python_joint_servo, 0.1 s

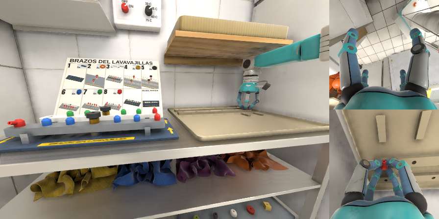R joints 53 93 -56 52 101 -87 -44, 386 -736 31, 1 0 -100, 96 29 1, 13, tips 0 -13 123, 13 0 124, 0 13 123, -13 0 124. L joints 82 101 -56 136 -64 92 -33, 296 341 126, -1 0 -100, 0 -100 0, 126, tips 0 73 123, 73 0 123, 0 -73 123, -73 0 123. Torso joints 369. Base. Head -34 12. Camera 154 -53 134, 81 -55 -20, -56 -83 0
right.servo_j([0.917, 1.620, -0.971, 0.900, 1.770, -1.523, -0.767])
right.gripper.move(0.013)
right.move_thumb(0.000, -0.013, 0.123)
right.move_index(0.013, 0.000, 0.124)
right.move_middle(0.000, 0.013, 0.123)
right.move_ring(-0.013, 0.000, 0.124)
left.servo_j([1.429, 1.755, -0.977, 2.380, -1.119, 1.611, -0.568])
left.gripper.move(0.126)
left.move_thumb(0.000, 0.073, 0.123)
left.move_index(0.073, 0.000, 0.123)
left.move_middle(0.000, -0.073, 0.123)
left.move_ring(-0.073, 0.000, 0.123)
torso.move(0.369)
base.move(0.000, 0.000, 0.000)
head.move(-0.599, 0.203)

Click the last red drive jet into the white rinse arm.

right.gripper.move(0.000)
right.move_thumb(0.000, -0.001, 0.116)
right.move_index(-0.007, 0.000, 0.113)
right.move_middle(0.000, -0.005, 0.113)
right.move_ring(0.003, 0.000, 0.113)
